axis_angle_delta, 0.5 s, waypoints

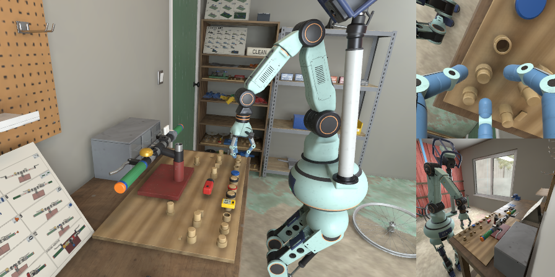R 314 102 958, 1 0 -100, 100 -1 1, 49, tips 0 -32 147, 28 16 146, -29 16 147. Base. Camera 260 1203 1410, 17 -93 -34, -98 -19 5

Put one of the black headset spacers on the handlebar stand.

position: 0.0 0.1 0.0; index: 0.0 0.0 0.0; middle: 0.0 0.0 -0.1
base: 0.2 7.8 0.7
